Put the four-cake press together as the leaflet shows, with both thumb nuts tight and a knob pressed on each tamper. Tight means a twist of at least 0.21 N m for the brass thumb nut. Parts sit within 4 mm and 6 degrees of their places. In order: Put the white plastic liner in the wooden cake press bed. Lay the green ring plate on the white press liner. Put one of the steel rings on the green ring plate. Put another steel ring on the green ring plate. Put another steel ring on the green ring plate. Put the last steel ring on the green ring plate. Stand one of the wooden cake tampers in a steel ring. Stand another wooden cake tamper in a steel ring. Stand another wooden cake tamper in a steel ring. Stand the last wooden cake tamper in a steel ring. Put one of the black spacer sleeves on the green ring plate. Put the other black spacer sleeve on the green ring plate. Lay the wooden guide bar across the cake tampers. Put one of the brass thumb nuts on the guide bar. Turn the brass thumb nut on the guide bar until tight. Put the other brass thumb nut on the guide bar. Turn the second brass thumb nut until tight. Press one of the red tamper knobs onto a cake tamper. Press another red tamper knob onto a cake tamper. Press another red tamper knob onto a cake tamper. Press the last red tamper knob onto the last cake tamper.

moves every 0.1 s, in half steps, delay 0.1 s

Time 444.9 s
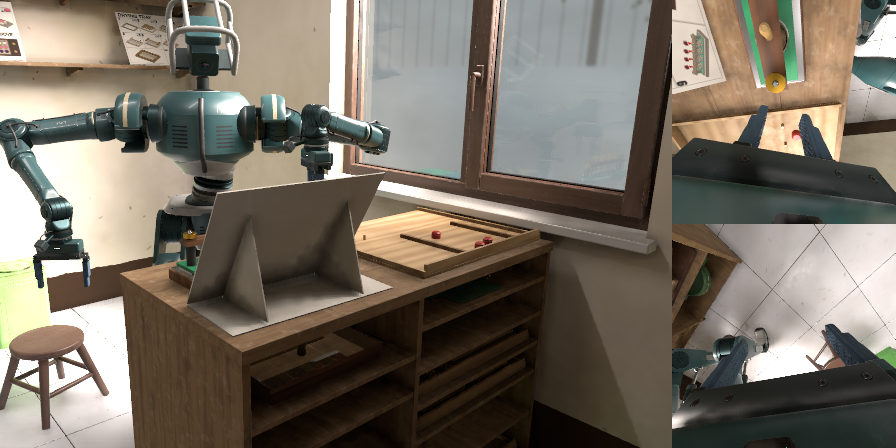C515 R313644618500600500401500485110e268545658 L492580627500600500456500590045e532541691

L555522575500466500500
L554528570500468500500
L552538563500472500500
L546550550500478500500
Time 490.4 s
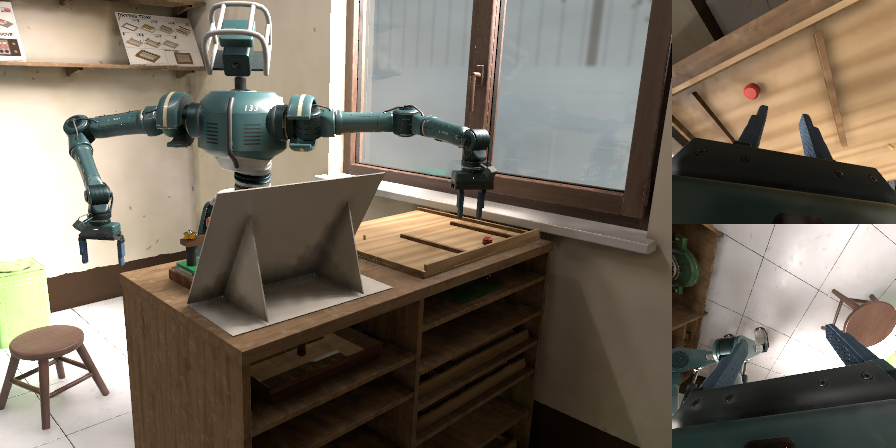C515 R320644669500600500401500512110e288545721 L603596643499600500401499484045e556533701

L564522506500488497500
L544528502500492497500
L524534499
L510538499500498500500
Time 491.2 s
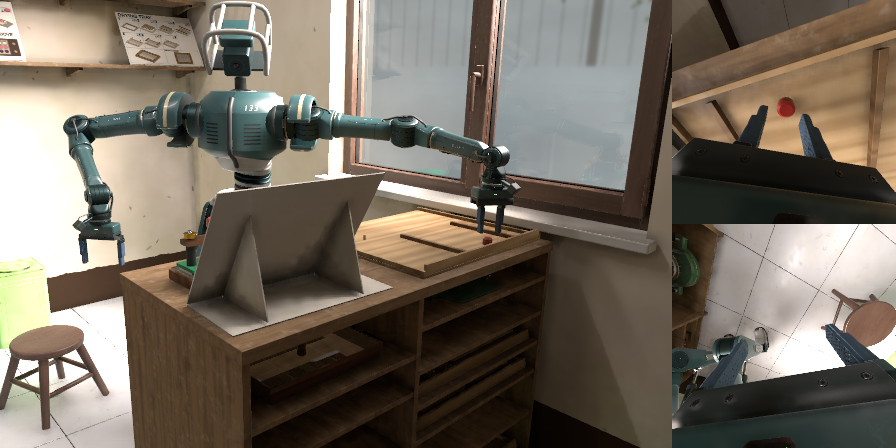C515 R320644669500600500401500512110e288545721 L613607644500600500403500477045e554539688

hold
hold
L500508500500500500503
L499518499500500500495
L499526499
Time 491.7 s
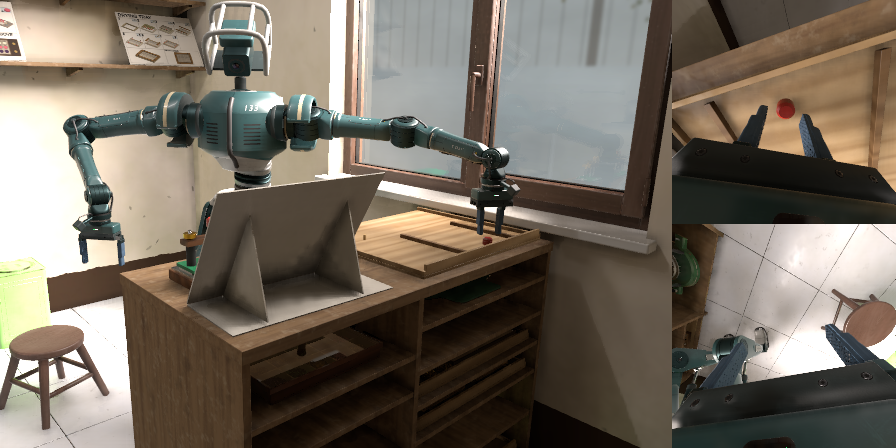C515 R320644669500600500401500512110e288545721 L613609644500600500403500477042e554539688

L499528499500500500497
L500524500
L499518499
L499510499
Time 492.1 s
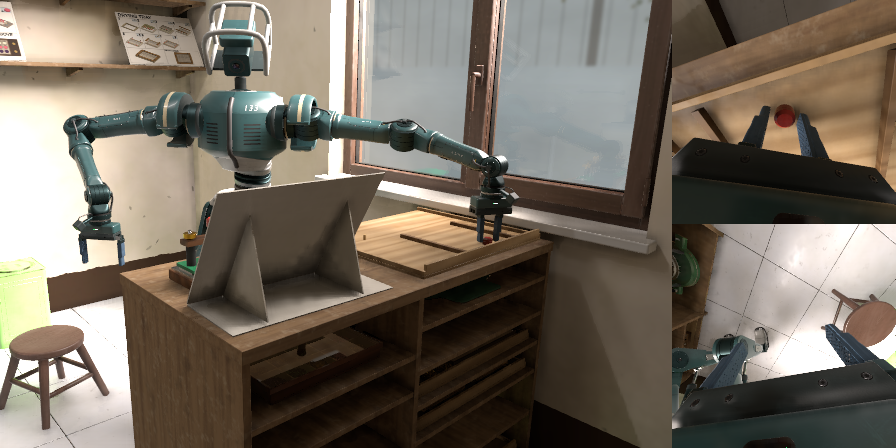C515 R320644669500600500401500512110e288545721 L613614644500600500403500477039e553541686

hold
hold
hold
L500500500500500500492
hold
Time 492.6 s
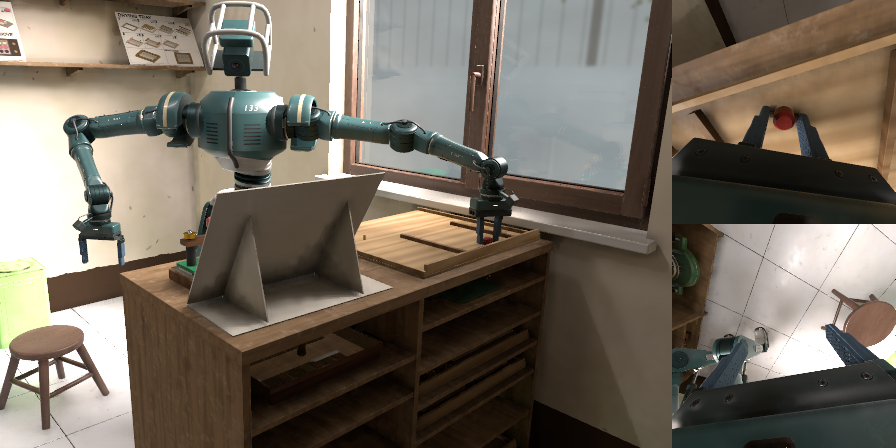C515 R320644669500600500401500512110e288545721 L613614644500600500403500477035e553542686

L501500499
hold
L500500500500500500469
hold
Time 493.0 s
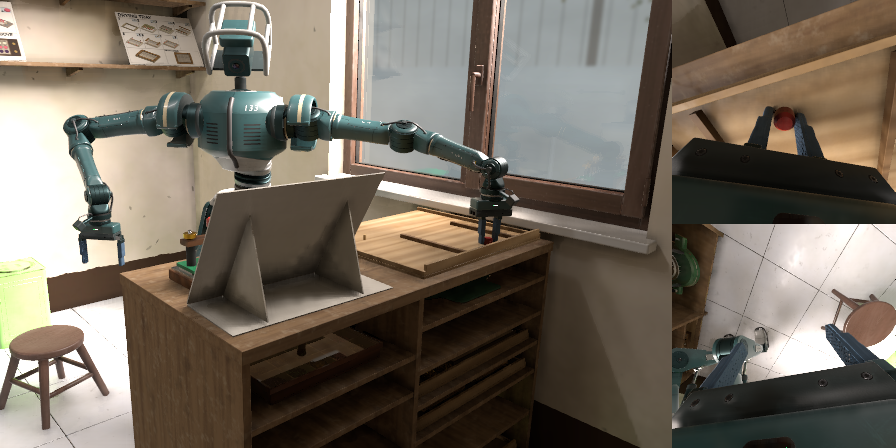C515 R320644669500600500401500512110e288545721 L613614643500600500403500477027e553542685

hold
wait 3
L501486499
L500470500
L494454500
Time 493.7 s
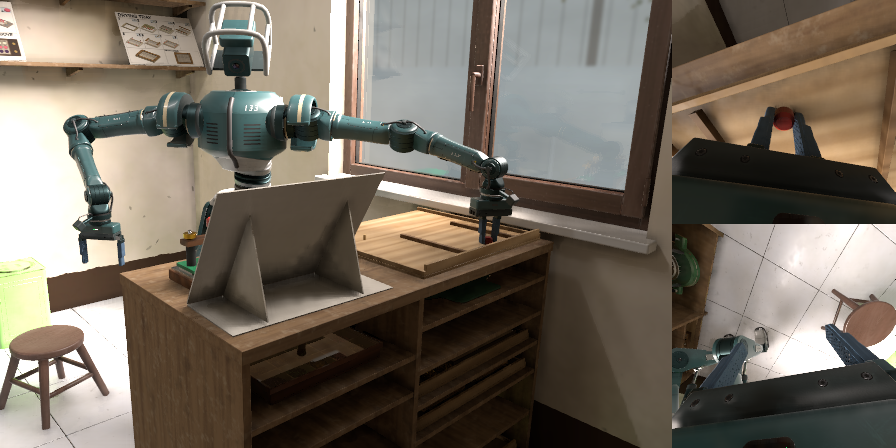C515 R320644669500600500401500512110e288545721 L613613643500600500403500477026e553541685

L484448498501504499500
L460454496500510500500
L435464496500516500500
L418466495500520500500
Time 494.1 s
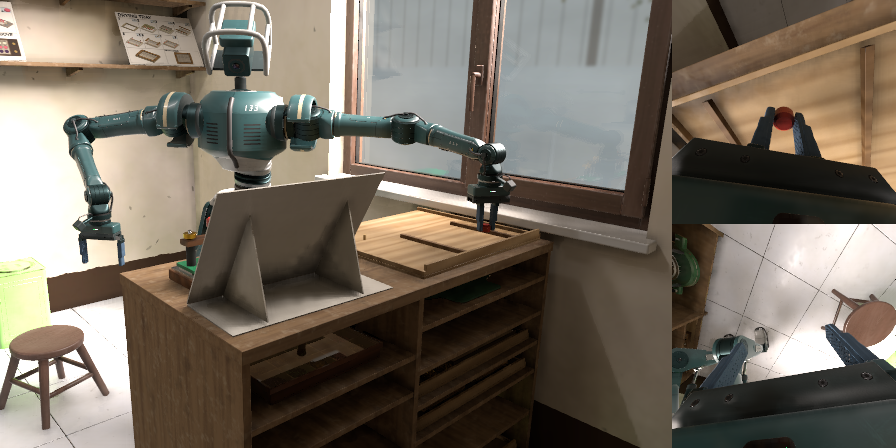C515 R320644669500600500401500512110e288545721 L609603643501600500402501480026e555536694

L407464492499524501500
L403464491500524503500
L400466491501524501500
L397466491501524501500e498494532
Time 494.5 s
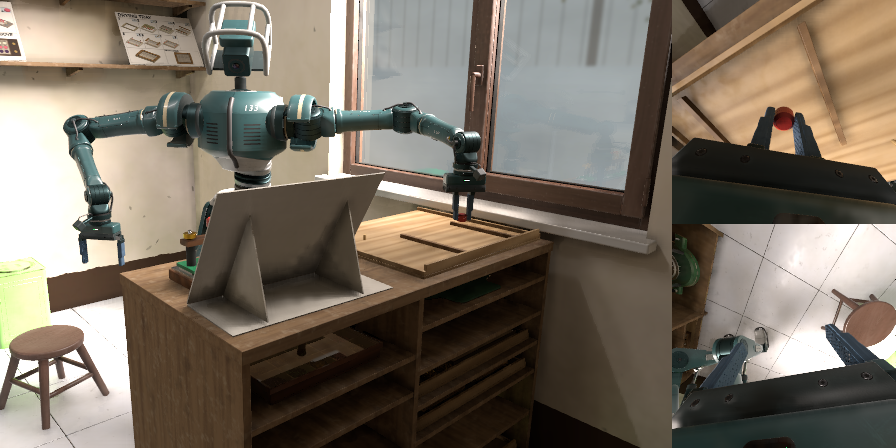C515 R320644669500600500401500512110e288545721 L588595641501600500400501499026e556528710

L394464494500524503500
L395462492500524503500
L400464488500524503500
L400466488501526501500
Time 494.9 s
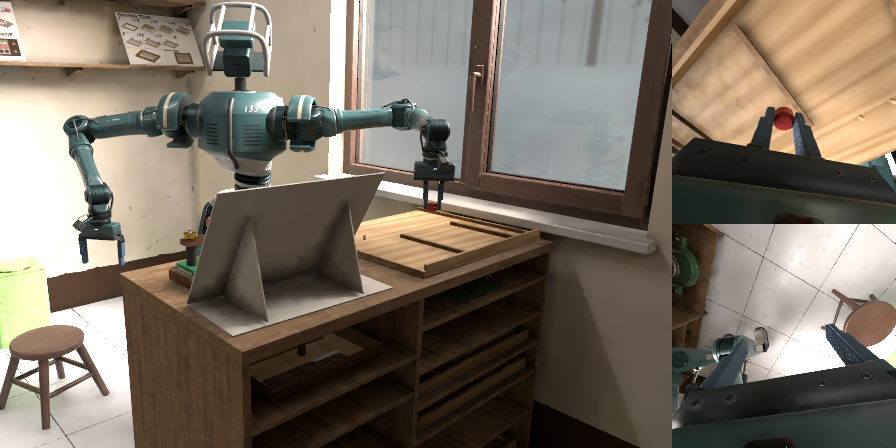C515 R320644669500600500401500512110e288546721 L568588639501600500401501515026e556528714

L397464491501526501500
L398464492501524501500
L400466494500524503500
L403470491500524503500
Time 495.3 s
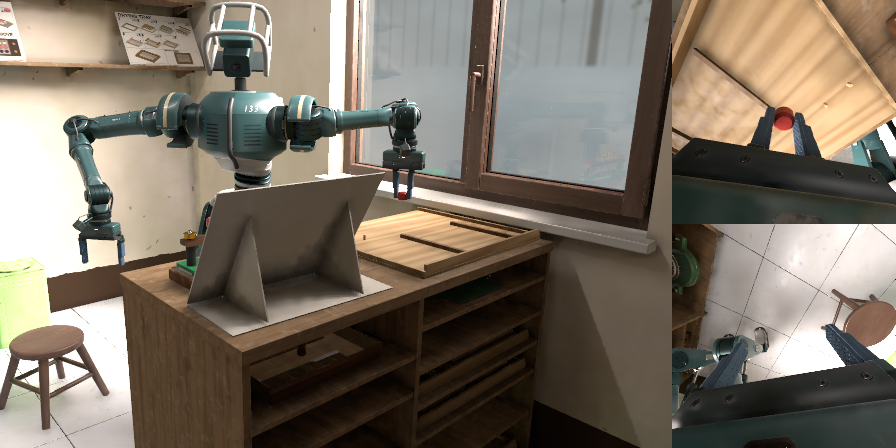C515 R320644669500600500401500512110e288546721 L546580637501600500406501533026e556528711

L404476484501522501500
L404484470501518501500
L403492454500516500500
L403498449500516500500e482530398
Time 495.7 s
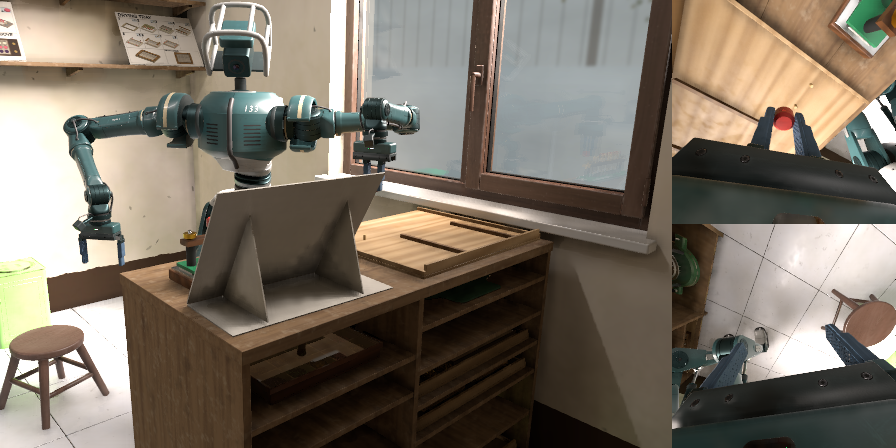C515 R320644669500600500401500512110e288546721 L526574633500600500412500547026e556532701

L405502450500514500500
L408502453500514500500e467522405
Re500504503 L409502454499514501500
L409502457499514501500e454516411
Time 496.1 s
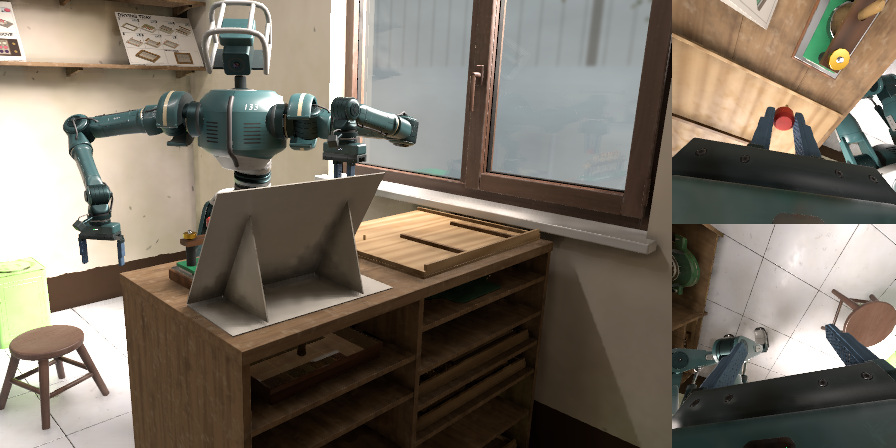C515 R320644669500600500401500512110e288545720 L503574621501600500419501558026e548540673

L410504456500516500500
L413502456500514500500
L417508460501512501500e446496432
L427502462499510501500
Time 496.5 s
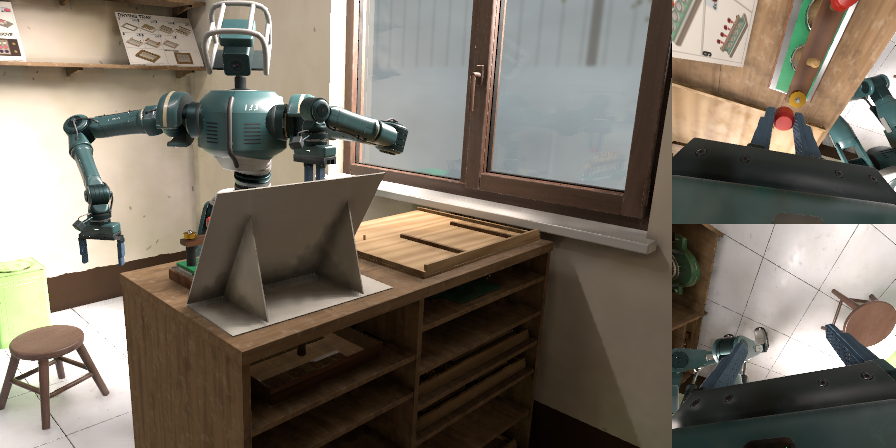C515 R320644669500600500401500512110e288545721 L486575612501600500425500566026e540542659

L438498465499510501500e456486454
L457506475499508501500e468484470
L472514485
L487520493500502500500
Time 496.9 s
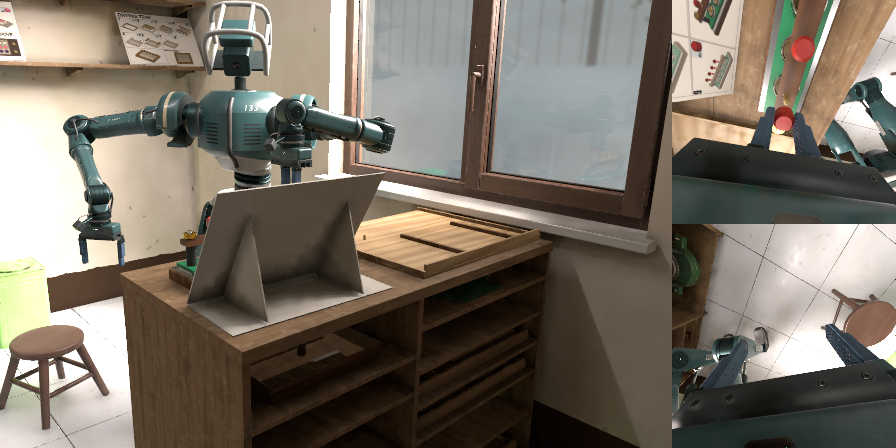C515 R320644669500600500401500512110e288545721 L473576605500600500429500571026e530539649

L497524497
L500516500
L500506500
hold
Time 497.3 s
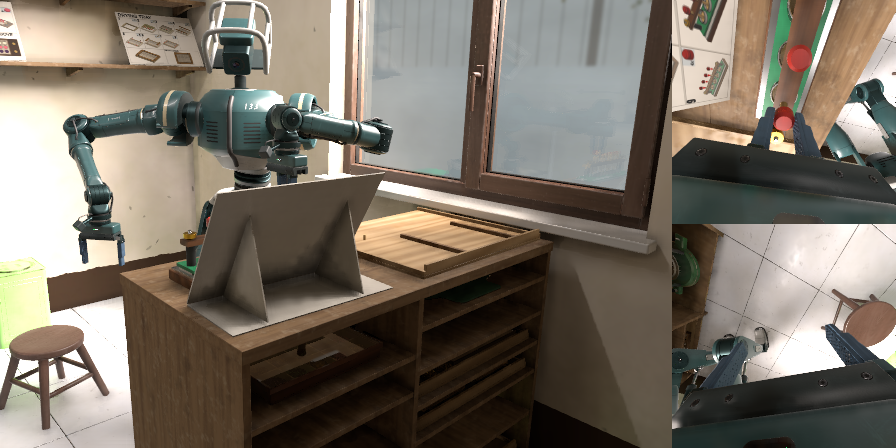C515 R320644669500600500401500512110e288545720 L471580604500600500430500571026e529540648

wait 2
L501502501
L501504501
L503508500
L501510499
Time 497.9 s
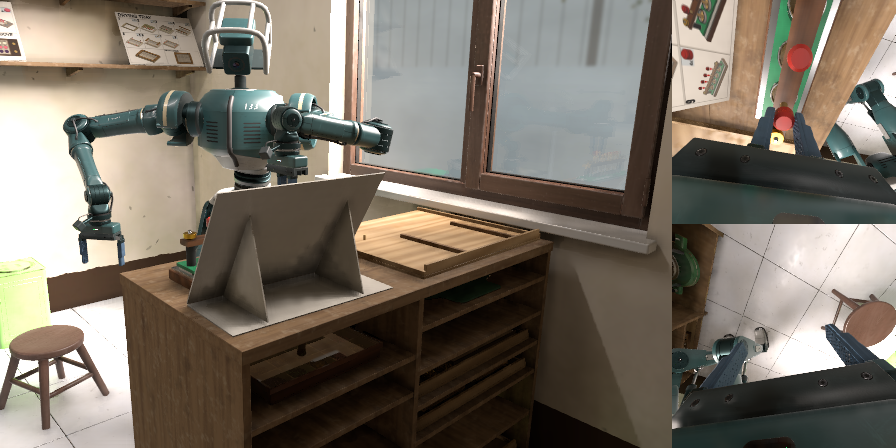C515 R320644669500600500401500512110e288545720 L471580604500600500430500571026e529540648

L500510500
L500510500
L500512500
L500512500
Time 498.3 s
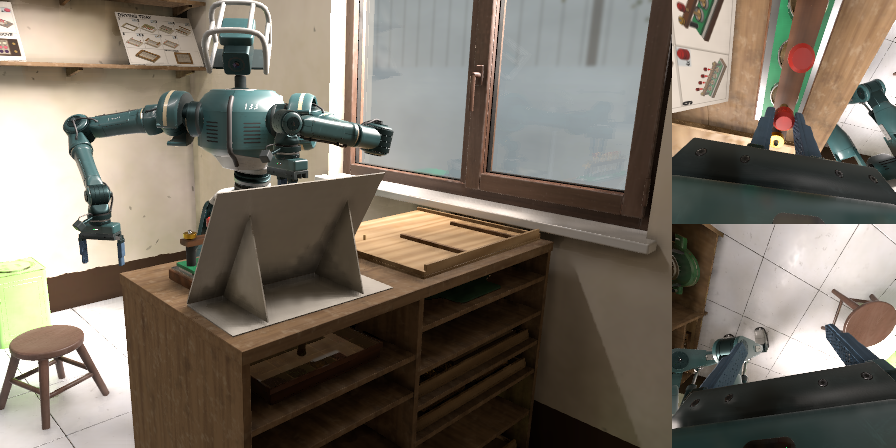C515 R320644669500600500401500512110e288545720 L471583604500600500430500571026e530541649

L499510501
L499508501
L501508501
L500512500
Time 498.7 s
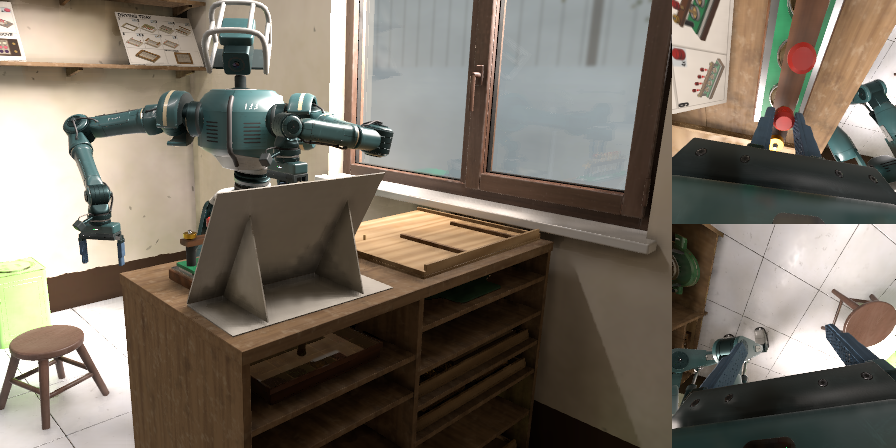C515 R320644669500600500401500512110e288545720 L471584604500600500430500571026e530542649

L501514499500500500500
L500500500
hold
hold
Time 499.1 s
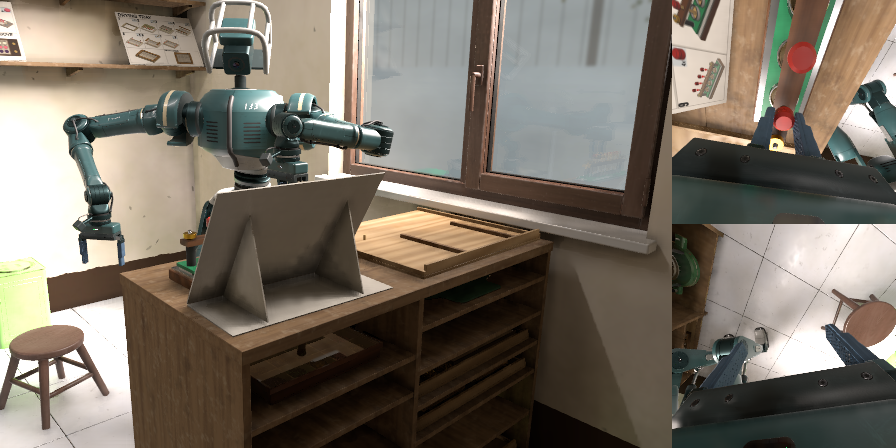C515 R320644669500600500401500512110e288545720 L471584604500600500430500571026e530542649

hold
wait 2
L500502500500500500518
hold
hold
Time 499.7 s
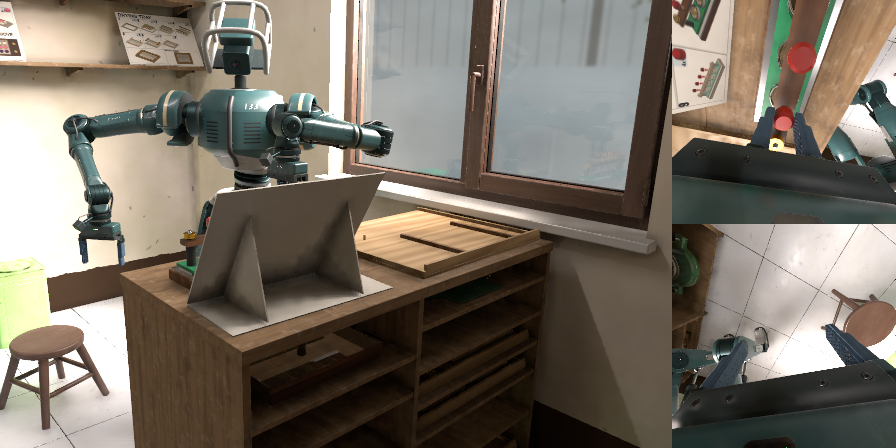C515 R320644669500600500401500512110e288545720 L471585604500600500430500571036e530542649

hold
hold
hold
Re498506504 L500484500e497502497
L500468500500500500504
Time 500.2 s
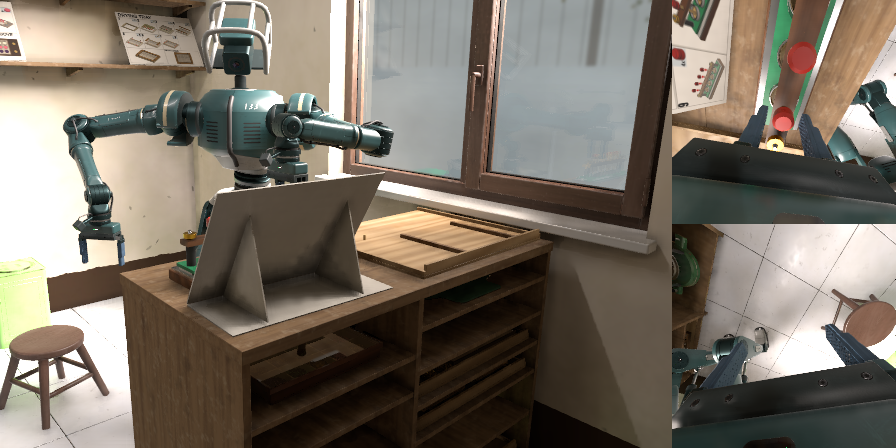C515 R320644669500600500401500512110e288545721 L471584604500600500430500571044e530542649

L501452501
L506444506500500500510e503470500
L522450520
L543462536500500500513
